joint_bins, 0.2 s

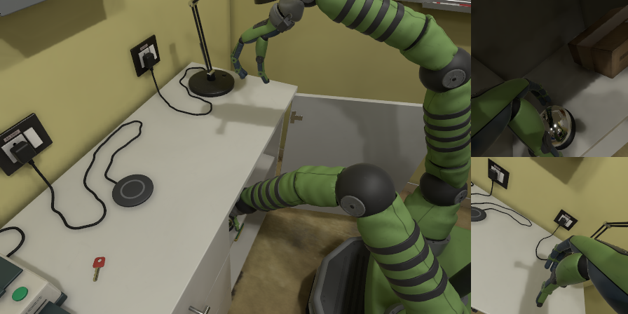R joints -46 27 -32 53 -14 73 14, 660 -131 967, 0 0 -100, 100 0 0, 50, tips 15 8 146, 23 73 144, 6 74 144. L joints -38 50 -29 101 -51 3 59, 693 36 460, 1 -1 -100, -98 17 -1, 107, tips 15 20 143, 23 -102 144, 6 -102 144. Torso joints 39. Camera 412 539 1379, 29 -63 -72, -91 -41 0

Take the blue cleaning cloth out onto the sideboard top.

128 128 128 128 128 128 128 108 128 128 128 128 128 128 128 128 128 115 131 111 133 131 116 133 232 128 128 128 128 128 128 128 128 128 128
